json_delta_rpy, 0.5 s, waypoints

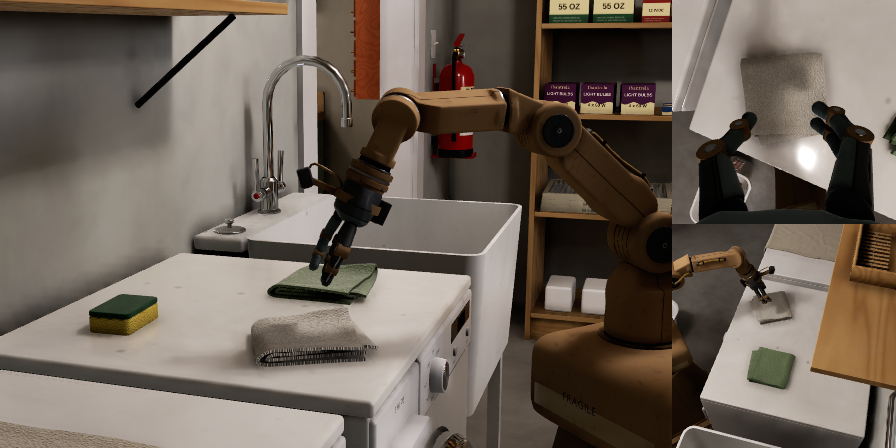R 520 -112 106, 42 -12 -90, -32 -95 -3, 56, tips 0 -35 122, 10 34 123, -10 34 123. Camera 1028 967 415, -43 -88 -20, -90 44 -1

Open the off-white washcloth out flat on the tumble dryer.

{"arm": {"position": {"x": 21.0, "y": -5.1, "z": -77.6}, "rotation": {"roll": -4.1, "pitch": 2.9, "yaw": -1.7}, "grip": 0.53, "thumb": {"thumb_x": 0.0, "thumb_y": 0.2, "thumb_z": 0.0}, "index": {"index_x": 0.0, "index_y": 0.3, "index_z": 0.0}, "middle": {"middle_x": 0.0, "middle_y": 0.3, "middle_z": 0.0}}}
